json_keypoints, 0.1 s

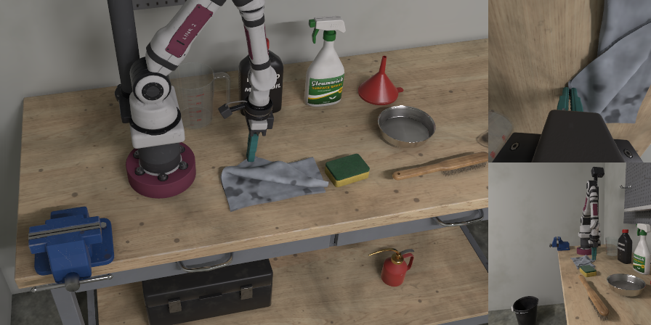R 228 4 16, -10 1 -99, -5 -100 0, 3. Camera -44 -1148 1118, 16 71 -69, 98 -22 0
{"arm": {"points": [240.6, 2.8, 134.9, 228.9, 15.2, 15.5, 227.6, -8.2, 15.5]}}

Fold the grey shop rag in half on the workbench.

{"arm": {"points": [240.8, 0.4, 142.8, 229.3, 15.4, 23.6, 227.4, -10.7, 23.4]}}
